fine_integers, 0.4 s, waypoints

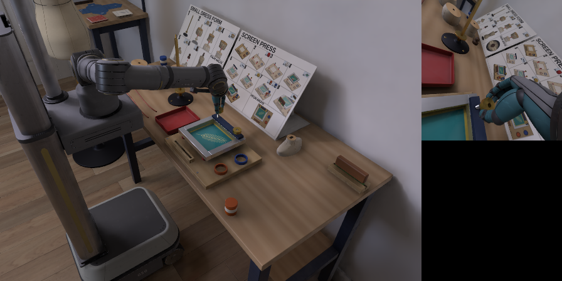R 435 -203 100, 0 -1 -100, 75 66 -1, 24, tips 13 20 104, 18 56 105, 4 57 105. Base. Camera -128 -1003 762, 42 64 -64, 83 -55 0
43518,-20257,10028,12938,28618,-204,2383,1298,2038,10420,1799,5619,10506,360,5743,10530,0,0,0

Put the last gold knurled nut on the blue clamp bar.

43352,-20147,9828,-2728,31294,0,995,1387,3192,10142,1751,4958,10334,380,5342,10414,-19,76,-1
